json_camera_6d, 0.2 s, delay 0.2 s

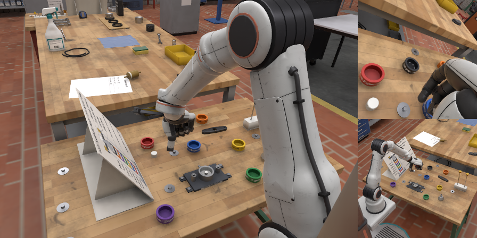R -25 93 1022, -2 84 54, 17 -53 83, 36, tips 22 27 164, 22 106 165, 9 62 106, -14 57 94, -30 55 84. Base. Camera 725, 3 -84 -55
{"arm": {"position": [-0.025, 0.093, 1.022], "rotation": [-0.986, -0.104, 0.131, 0.166, -0.525, 0.835], "gripper": 0.036, "thumb": [0.022, 0.027, 0.164], "index": [0.022, 0.106, 0.165], "middle": [0.009, 0.062, 0.106], "ring": [-0.014, 0.057, 0.094], "little": [-0.030, 0.055, 0.084]}, "base": [0.000, 0.000, 0.000]}

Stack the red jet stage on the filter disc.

{"arm": {"position": [-0.091, 0.066, 1.067], "rotation": [-0.998, -0.055, 0.029, 0.055, -0.544, 0.838], "gripper": 0.036, "thumb": [0.021, 0.027, 0.164], "index": [0.022, 0.107, 0.165], "middle": [0.009, 0.062, 0.105], "ring": [-0.014, 0.057, 0.094], "little": [-0.030, 0.055, 0.084]}, "base": [0.000, 0.000, 0.000]}
